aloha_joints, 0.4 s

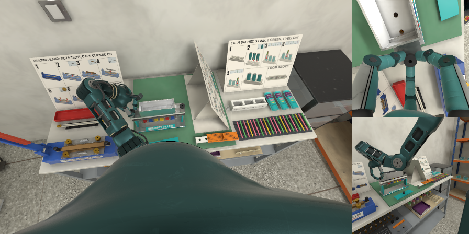R joints -32 30 85 -48 -106 -122, 501 156 164, -5 -16 -99, -69 72 -8, 20, tips 0 -18 152, 16 9 151, -16 9 152. Torso joints 748. Base. Head -7 62. Camera 94 -7 823, 47 -6 -88, -12 -99 0
[-0.567, 0.532, 1.478, -0.837, -1.850, -2.125, 0.14, 0.000, -0.018, 0.152, 0.016, 0.009, 0.151, -0.016, 0.009, 0.152, 0.748, 0.000, 0.000, 0.000, -0.121, 1.082]

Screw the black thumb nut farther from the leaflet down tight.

[-0.551, 0.388, 1.734, -0.624, -1.589, -2.581, 0.21, 0.000, -0.020, 0.152, 0.019, 0.010, 0.152, -0.018, 0.010, 0.152, 0.748, 0.000, 0.000, 0.000, -0.121, 1.082]
